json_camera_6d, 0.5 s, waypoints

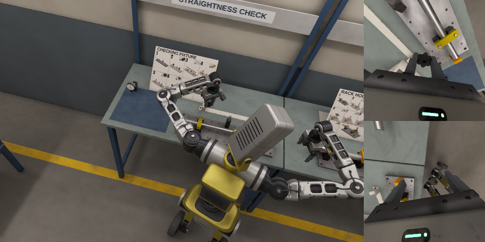R 640 159 1398, -8 61 79, 10 79 -60, 100. L 161 -99 1584, -9 61 79, -90 29 -33, 32. Base. Camera 1348, 8 -61 -79
{"right": {"position": [0.640, 0.159, 1.398], "rotation": [0.992, -0.028, 0.126, 0.099, 0.791, -0.604], "gripper": 0.100}, "left": {"position": [0.161, -0.099, 1.584], "rotation": [0.429, 0.737, -0.523, -0.899, 0.293, -0.325], "gripper": 0.032}, "base": [0.000, 0.000, 0.000]}

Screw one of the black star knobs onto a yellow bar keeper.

{"right": {"position": [0.641, 0.159, 1.398], "rotation": [0.992, -0.028, 0.126, 0.099, 0.791, -0.604], "gripper": 0.100}, "left": {"position": [0.340, -0.031, 1.551], "rotation": [0.695, 0.603, -0.391, -0.714, 0.516, -0.473], "gripper": 0.022}, "base": [0.000, 0.000, 0.000]}
